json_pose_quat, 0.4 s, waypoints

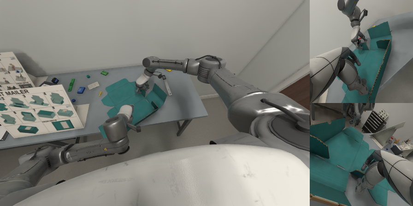R 635 -46 43, 0 0 -100, -31 95 0, 16, tips 16 28 122, 17 73 124, 7 47 80, -11 43 71. L 417 57 98, 14 -1 -99, -96 25 -14, 30, tips 14 -18 122, 16 -82 124, 7 -47 80, -11 -44 72. Base. Head -13 58. Camera 123 -16 682, 52 -12 -85, -23 -97 0
{"right": {"position": [0.635, -0.046, 0.043], "rotation": [0.002, 0.159, -0.987, -0.001], "gripper": 0.016, "thumb": [0.016, 0.028, 0.122], "index": [0.017, 0.073, 0.124], "middle": [0.007, 0.047, 0.080], "ring": [-0.011, 0.043, 0.071]}, "left": {"position": [0.417, 0.057, 0.098], "rotation": [0.052, -0.610, 0.790, -0.046], "gripper": 0.030, "thumb": [0.014, -0.018, 0.122], "index": [0.016, -0.082, 0.124], "middle": [0.007, -0.047, 0.080], "ring": [-0.011, -0.044, 0.072]}, "base": [0.000, 0.000, 0.000], "head": [-0.234, 1.008]}

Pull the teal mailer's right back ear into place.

{"right": {"position": [0.635, -0.047, 0.042], "thumb": [0.016, 0.028, 0.123], "middle": [0.007, 0.047, 0.079]}, "left": {"position": [0.390, 0.047, 0.089], "rotation": [0.075, -0.759, 0.644, -0.061], "gripper": 0.023, "thumb": [0.015, -0.024, 0.123], "index": [0.017, -0.075, 0.124]}}
